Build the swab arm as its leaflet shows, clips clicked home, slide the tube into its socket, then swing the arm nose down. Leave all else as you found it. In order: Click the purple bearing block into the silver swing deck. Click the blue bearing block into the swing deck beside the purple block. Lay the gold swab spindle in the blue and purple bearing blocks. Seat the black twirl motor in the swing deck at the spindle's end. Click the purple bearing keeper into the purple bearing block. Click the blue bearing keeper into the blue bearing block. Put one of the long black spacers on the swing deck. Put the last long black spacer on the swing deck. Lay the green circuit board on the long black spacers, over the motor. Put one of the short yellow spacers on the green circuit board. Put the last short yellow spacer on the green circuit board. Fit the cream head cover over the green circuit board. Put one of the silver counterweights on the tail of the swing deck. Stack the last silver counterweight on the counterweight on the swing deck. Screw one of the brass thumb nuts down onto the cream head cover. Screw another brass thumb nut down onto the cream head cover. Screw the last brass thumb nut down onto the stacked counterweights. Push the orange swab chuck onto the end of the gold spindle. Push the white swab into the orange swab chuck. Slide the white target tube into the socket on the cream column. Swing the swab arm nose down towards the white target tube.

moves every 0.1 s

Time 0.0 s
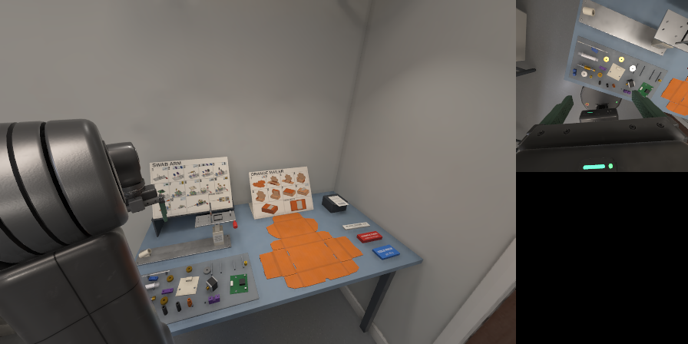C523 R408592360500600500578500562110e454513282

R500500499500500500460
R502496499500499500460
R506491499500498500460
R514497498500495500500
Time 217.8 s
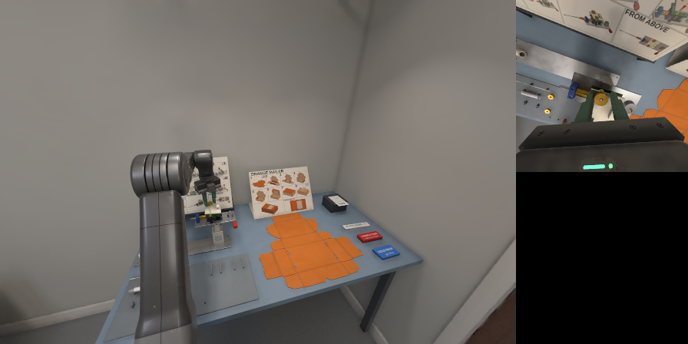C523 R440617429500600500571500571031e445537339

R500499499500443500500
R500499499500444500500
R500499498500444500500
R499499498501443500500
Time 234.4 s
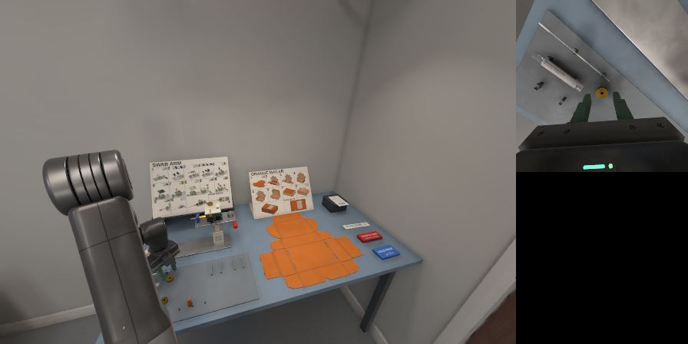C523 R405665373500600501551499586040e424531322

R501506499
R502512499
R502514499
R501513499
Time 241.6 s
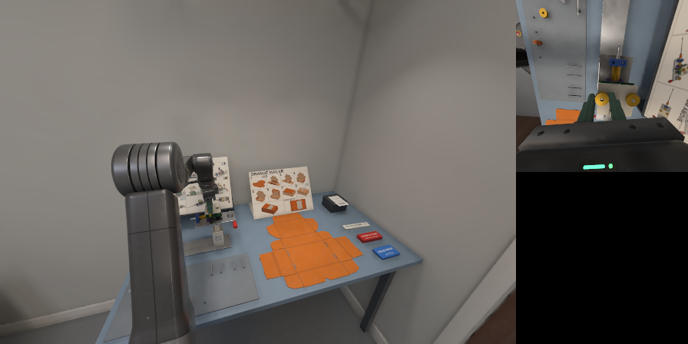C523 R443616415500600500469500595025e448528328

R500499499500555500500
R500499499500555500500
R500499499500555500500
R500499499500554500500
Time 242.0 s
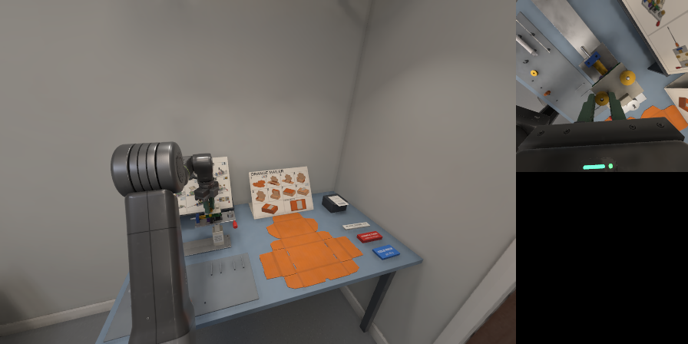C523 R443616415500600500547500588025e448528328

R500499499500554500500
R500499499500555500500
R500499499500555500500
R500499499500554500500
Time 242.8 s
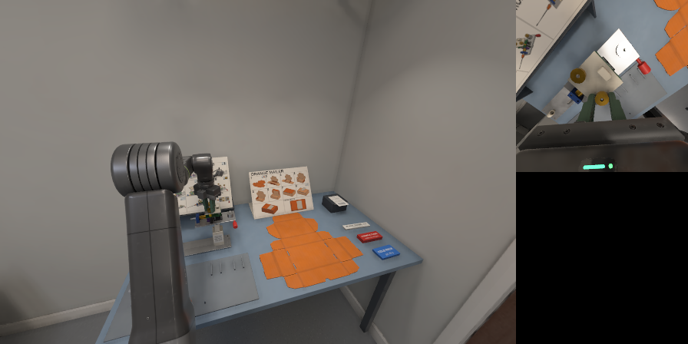C523 R443616415500600500586500450025e448528328

R500499499500554501500
R500499499500554500500
R500499499500555500500
R500499499500555500500
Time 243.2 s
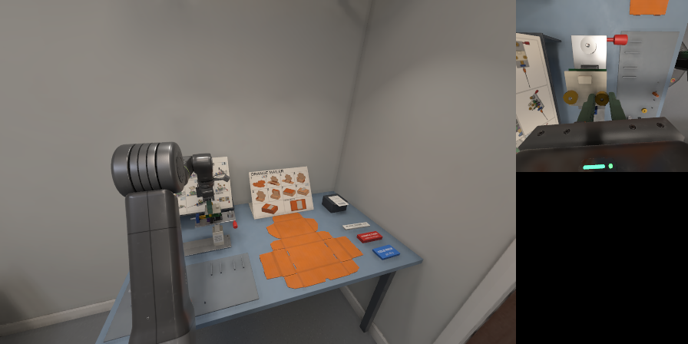C523 R443616415500600500524500403025e448528328

R501499499500555500500
R501499499500554500500
R500499499500554500500
R500499499500555500500
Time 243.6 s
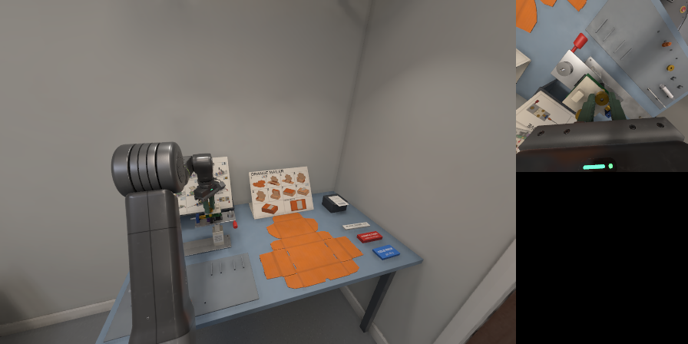C523 R443617415500600500447500415025e448528328

R500499499500551500500
R500499499500532500500
R500499499500512500500
hold
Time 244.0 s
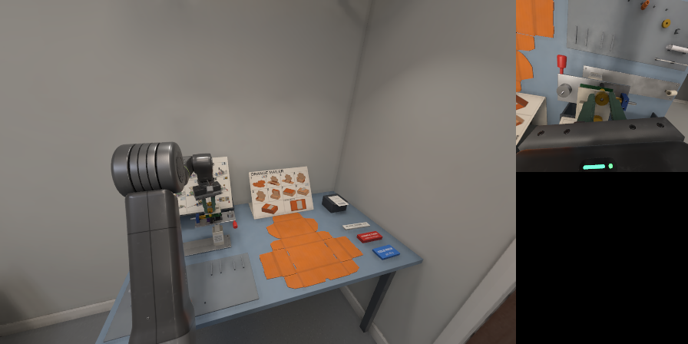C523 R443617416500600500413500450025e448528328

hold
R500499499500500500510
R500499499500500500506
hold
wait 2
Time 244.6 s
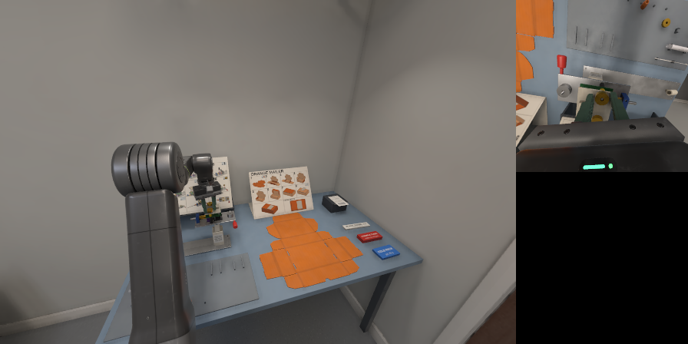C523 R443617416500600500413500451031e448528328

hold
R500499498500496500500
R500499498500477500500
R500499498500456500500
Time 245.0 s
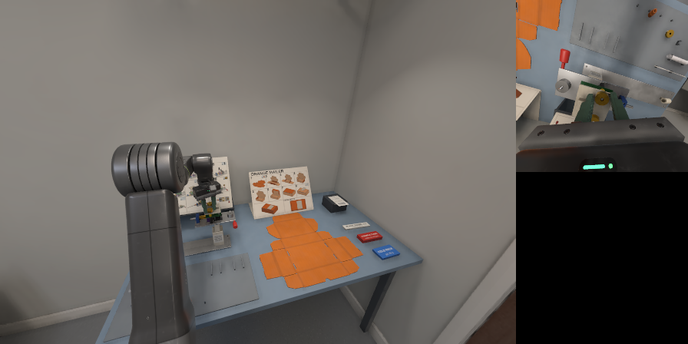C523 R443617416500600500426500432031e448528328

R500499498500446500500
R500499498500444500500
R500499499500443500500
R500499499500443500500
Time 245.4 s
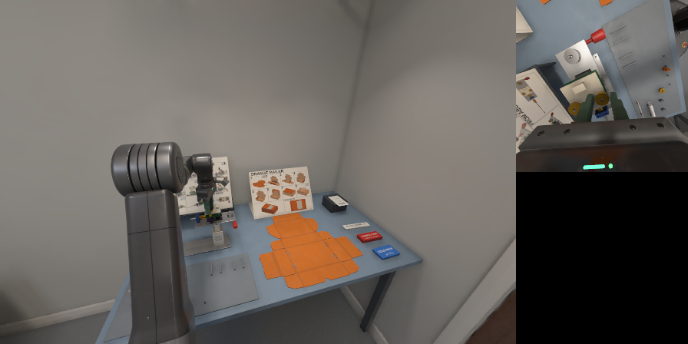C523 R443617416500600500500500400031e448528328

R500499499500444500500
R500499498500444501500
R500499498500443501500
R501499499500443500500
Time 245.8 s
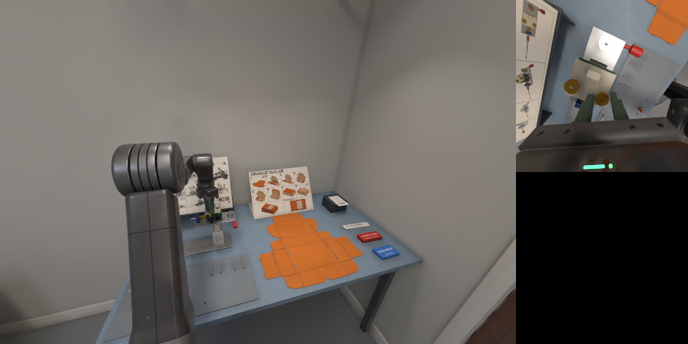C523 R443617415499600500574500433031e448528328

R500499499501443500500
R500499499501444500500
R500499498500444500500
R500499498500443500500
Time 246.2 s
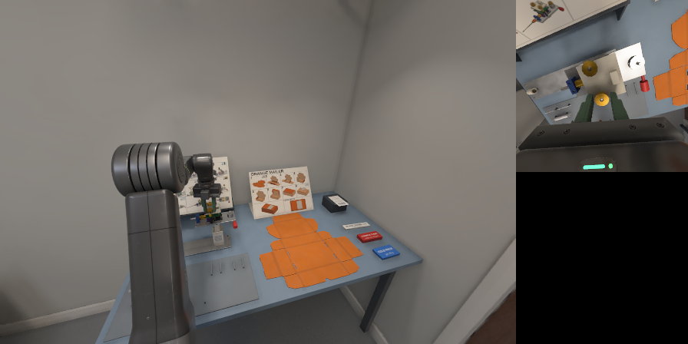C523 R443617415500600500600500510031e448528328

R500499499500443500500
R500499499501444500500
R500499499501444500500
R500499498500443500500
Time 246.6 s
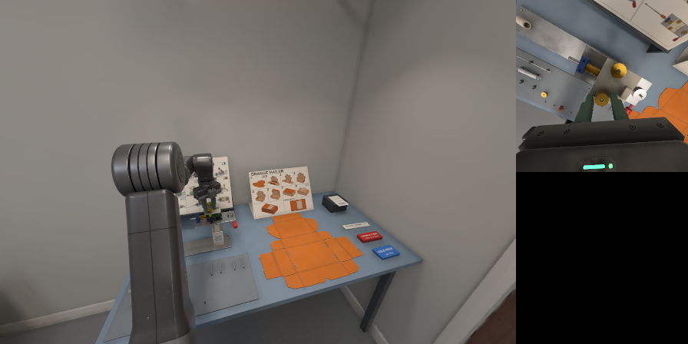C523 R443616416499600500559500580031e448528328

R500499498500443499500
R500499499501444500500
R500499499501444500500
R500499498500443500500
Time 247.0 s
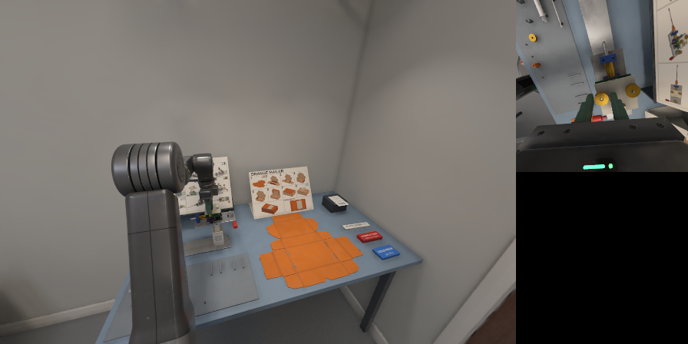C523 R443617416500600500480500598031e448528328

R499499498500443500500
R500499499500444500500
R500499499501444500500
R500499499501447500500
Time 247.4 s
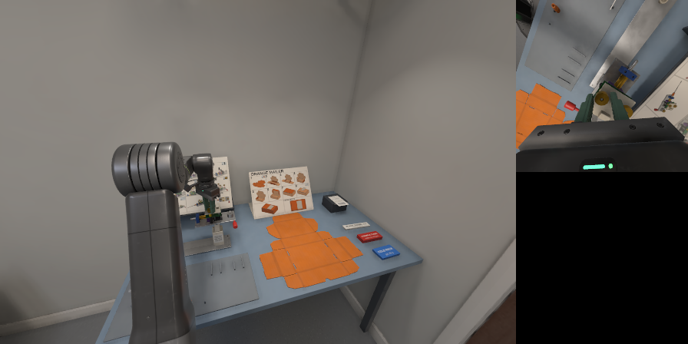C523 R443617416500600500414500552031e448528328

R500499498500466500500
hold
hold
hold
R500499499501500500469
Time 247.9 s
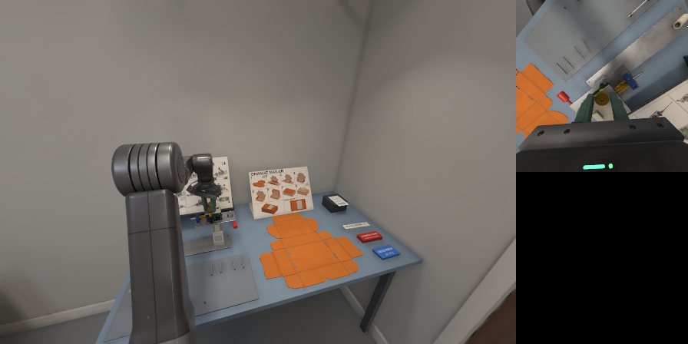C523 R443617415500600500406500534031e448528328

hold
hold
hold
hold
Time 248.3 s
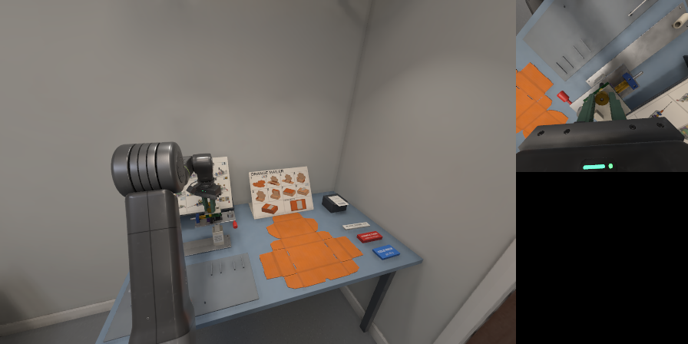C523 R443617416500600500406500534025e448528328

hold
R500499498500513500500
R500499498500535500500
R500499498500550500500
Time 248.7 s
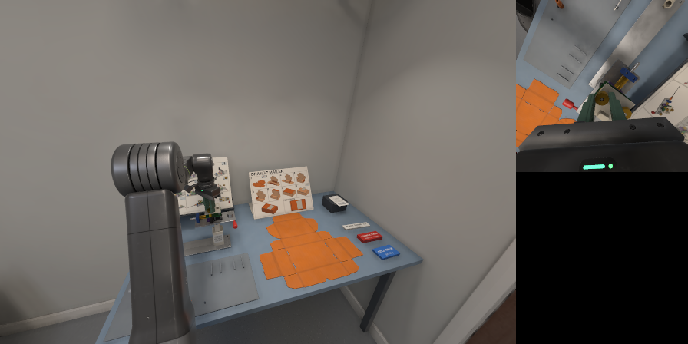C523 R443617415500600500422500562025e448528327

R500499498500555500500
R500499499500557500500
R500499499500557500500
R499499499500556500500
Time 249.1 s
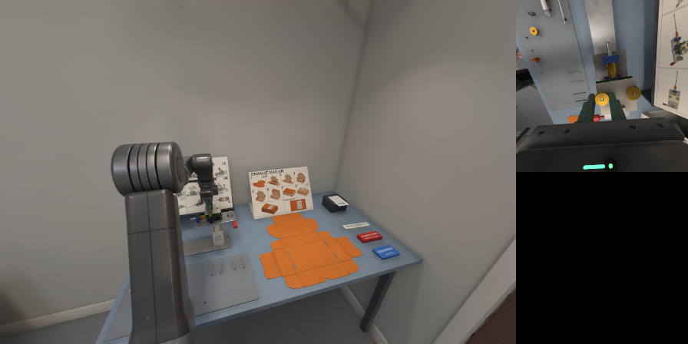C523 R443617415500600500493500600025e448528328

R499499499500556501500
R499499499500557501500
R499499499500557500500
R500499499500557500500
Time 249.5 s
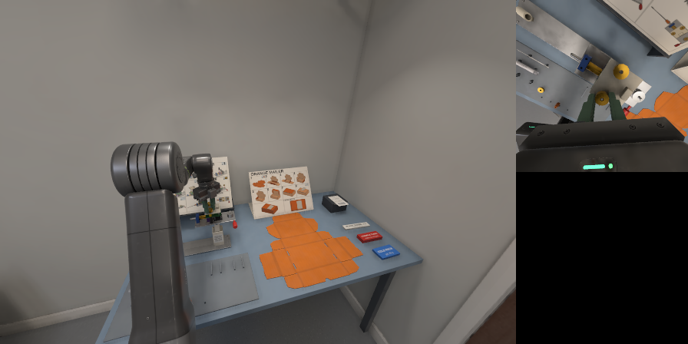C523 R443617415500600500569500572025e448528328

R500499499500557501500
R500499500500556501500
R500499500500556500500
R500499500500557500500
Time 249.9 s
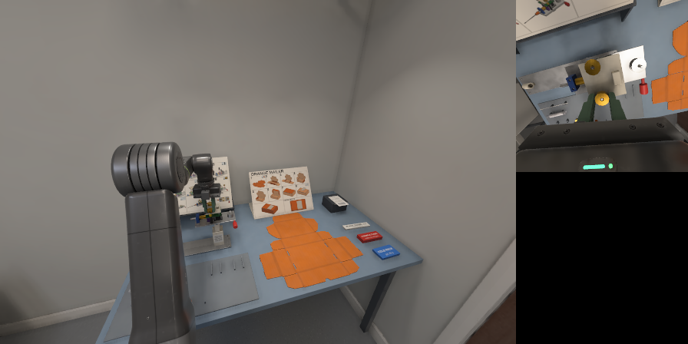C523 R443617415500600500600500497025e448528328

R500499500500557501500
R500499500500557500500
R500499500501557500500
R500499500501556500500
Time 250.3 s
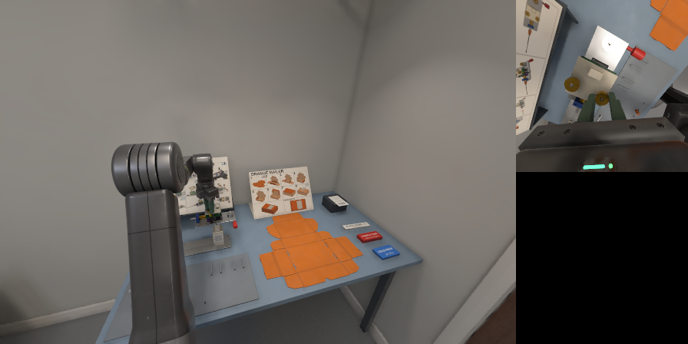C523 R443617415500600500565500424025e448528328

R500499500500556500500
R501499499500557500500
R501499499500557500500
R501499499500557500500
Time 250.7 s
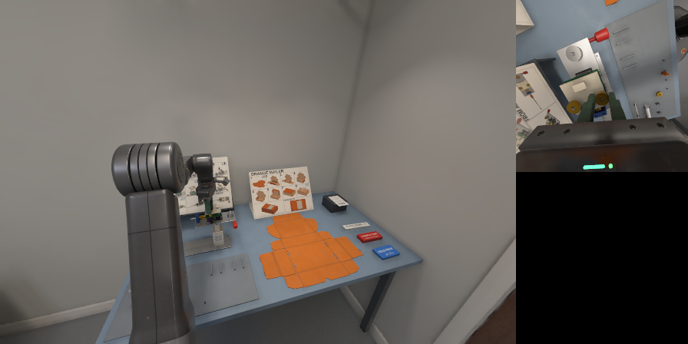C523 R443617415499600500487500401025e448528328

R501499499500556500500
R501499499500556500500
R501499499500557500500
R501499499500545500500
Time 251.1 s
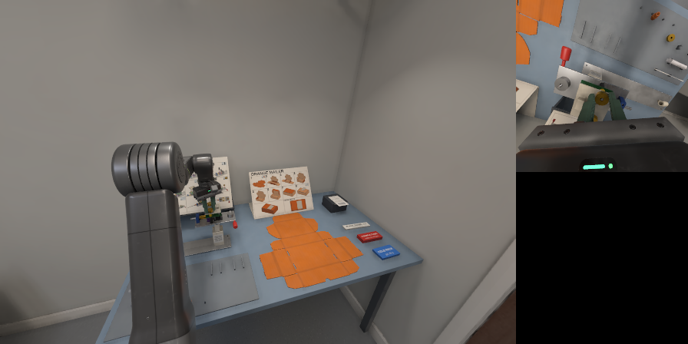C523 R443617416499600500419500442025e448528328

R500499499500522500500
hold
hold
R500499498500500500510
R500499498500500500506
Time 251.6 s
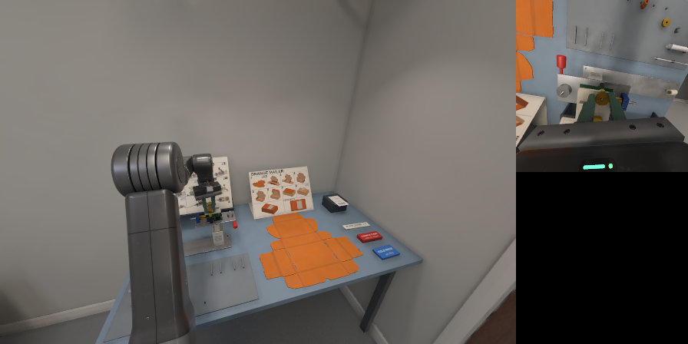C523 R443617415500600500413500451025e448528328

hold
hold
R500499499500496500500
R500499499500477500500
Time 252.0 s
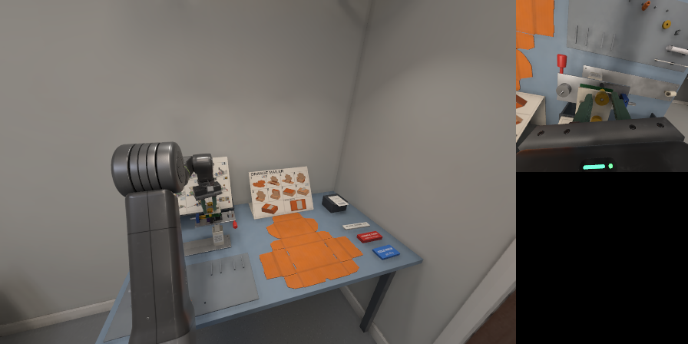C523 R443617415500600500416500445035e448528328

R500499499500456500500
R500499499500446500500
R500499498500444500500
R500499498500443500500
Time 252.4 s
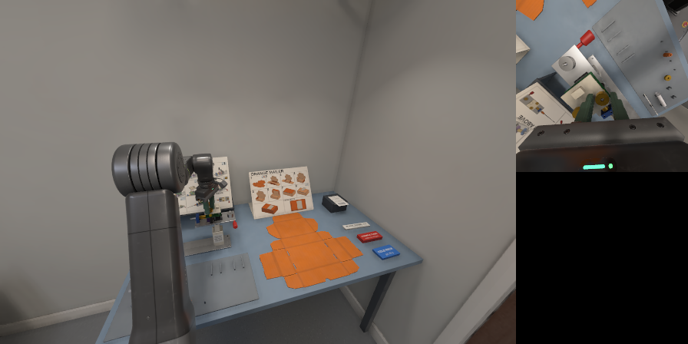C523 R443617415500600500479500402031e448528328

R500499499501443500500
R500499499501444500500
R500499498500444500500
R500499498500443500500
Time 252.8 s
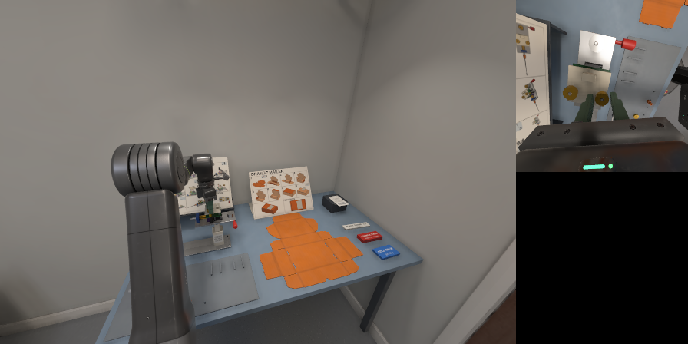C523 R443617415500600500559500419031e448528328

R500499499500443500500
R500499499500444500500
R500499499500444500500
R500499498500443500500
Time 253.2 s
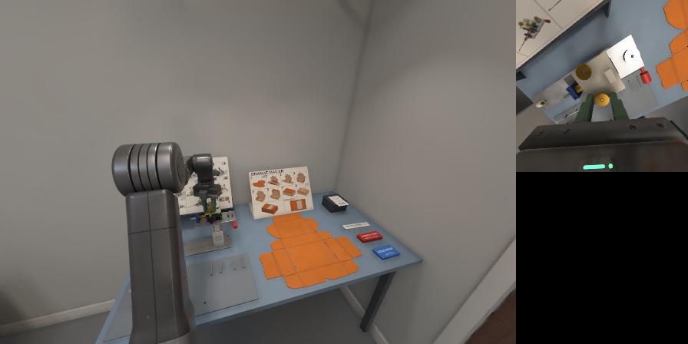C523 R443617416500600500599500489031e448528328

R500499498500443500500
R500499499501444500500
R500499499501444500500
R500499498500443500500
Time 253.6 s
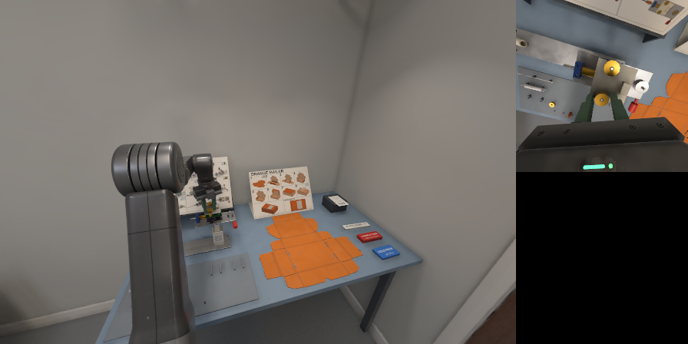C523 R443617415500600500575500566031e448528328

R500499498500443500500
R500500499500444500500
R500499499501444500500
R500499499501443500500
